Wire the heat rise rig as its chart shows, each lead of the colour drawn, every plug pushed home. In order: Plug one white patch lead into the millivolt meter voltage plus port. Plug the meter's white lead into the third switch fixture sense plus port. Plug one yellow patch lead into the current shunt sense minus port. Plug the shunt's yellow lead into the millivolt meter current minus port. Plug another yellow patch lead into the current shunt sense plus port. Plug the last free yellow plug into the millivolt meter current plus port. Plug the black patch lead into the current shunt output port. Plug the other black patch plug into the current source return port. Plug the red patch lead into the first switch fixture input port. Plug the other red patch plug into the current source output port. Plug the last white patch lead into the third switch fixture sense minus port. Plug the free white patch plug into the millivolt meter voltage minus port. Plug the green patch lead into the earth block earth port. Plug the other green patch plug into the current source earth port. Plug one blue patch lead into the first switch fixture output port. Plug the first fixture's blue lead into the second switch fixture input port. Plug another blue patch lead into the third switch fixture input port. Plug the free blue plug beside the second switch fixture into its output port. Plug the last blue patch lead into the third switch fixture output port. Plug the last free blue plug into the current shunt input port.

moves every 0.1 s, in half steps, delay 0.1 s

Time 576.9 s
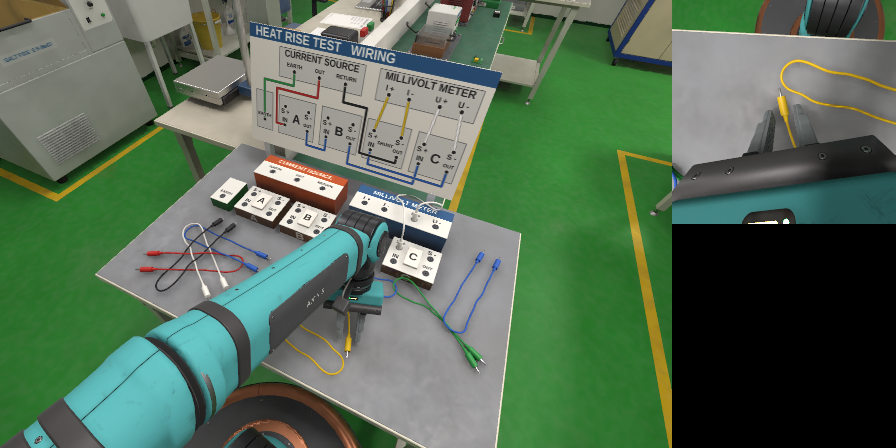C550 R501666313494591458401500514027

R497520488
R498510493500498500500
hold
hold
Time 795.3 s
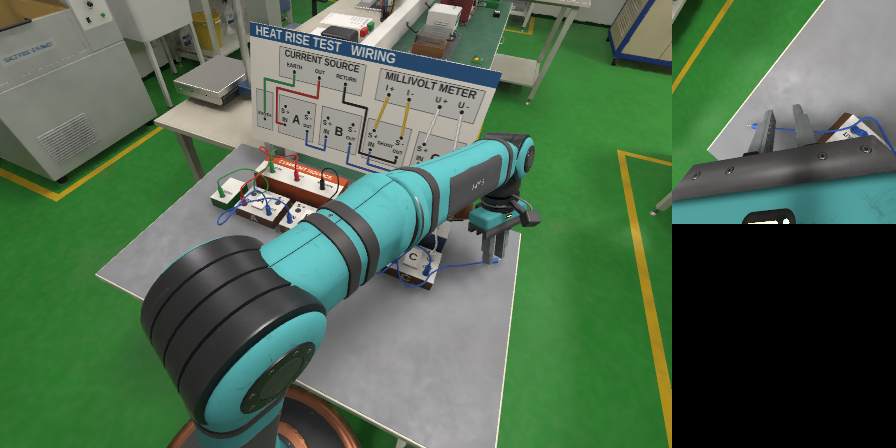C550 R582645350520592468416500446026

R510514517502424501500
R511512518502424501500
R510512517502424501500
R510510517502424501500
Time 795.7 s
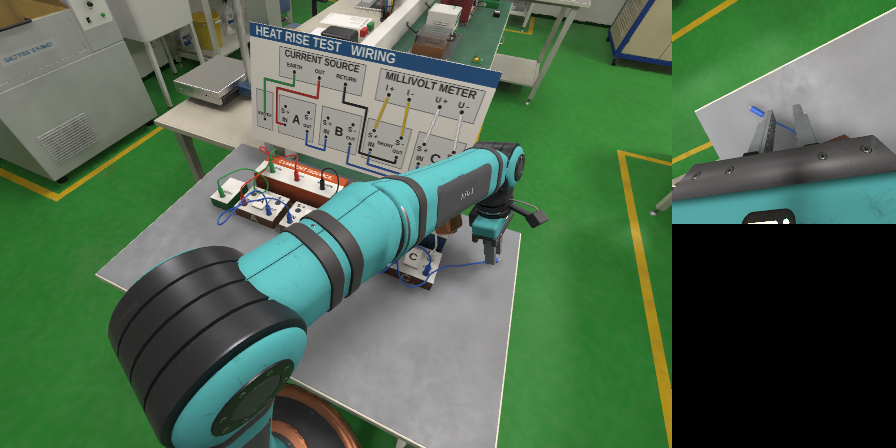C550 R584647352531593480446499416026

R511512515502424501500
R513512517502424501500
R511514515502424501500
R510516517502424501500
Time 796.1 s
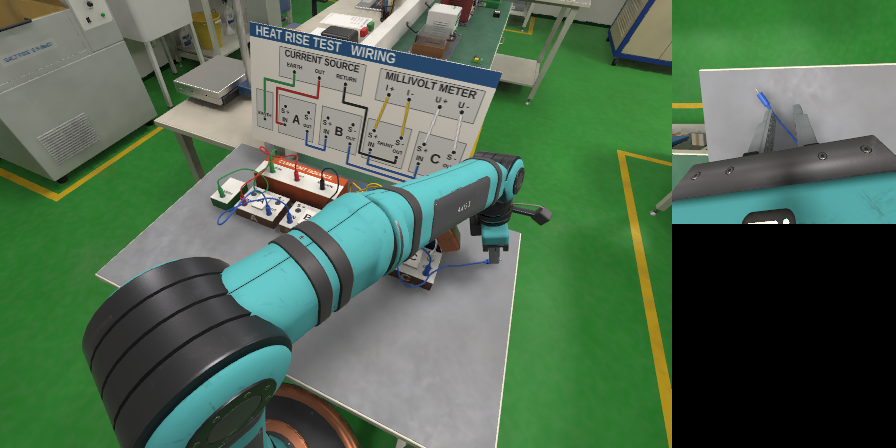C550 R587650355535593494486499401026

R509516519500424500500
R510520520500432500500
R512528521501446498500
R512532521501464498500
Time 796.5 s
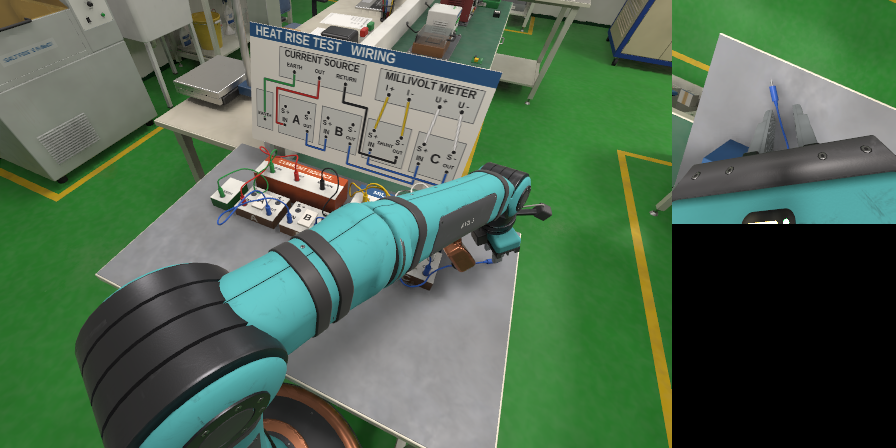C550 R589653359534594508524500403026

R510532520500480500500
R507526515
R504518508
hold
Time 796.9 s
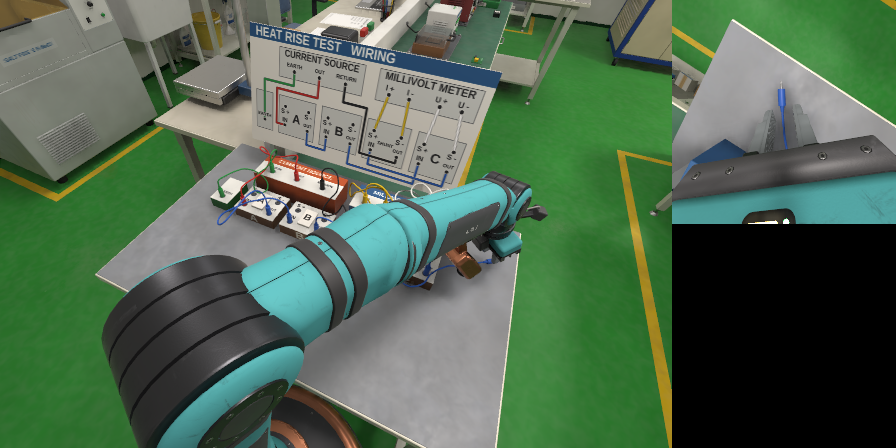C550 R590658362533594511533499406026

hold
hold
hold
R509520504501502498500
R520540507501504498500
